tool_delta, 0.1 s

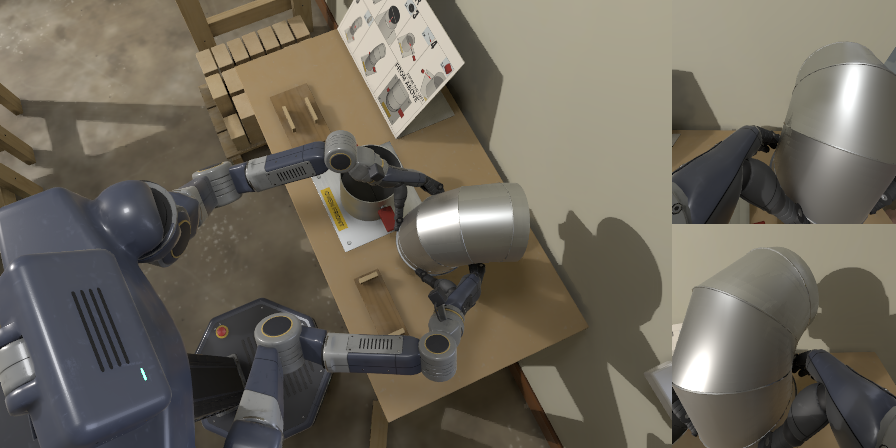R 218 972 213, -25 65 72, 95 1 32, 96, tips 15 -12 122, 21 107 124, 4 106 125, -13 106 122, -28 103 103. L 172 970 326, 36 64 -68, -89 1 -46, 96, tips 14 14 122, 22 -107 124, 4 -106 125, -13 -107 122, -28 -103 103. Base. Camera 1967, -2 95 30, 100 2 0

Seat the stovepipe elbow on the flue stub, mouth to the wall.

R540490528506500494493t504504501i502490503m500500500r500500500l500502500 L483511464505500495495t507487504i501513503m500501500r500501500l500498500 B500500500
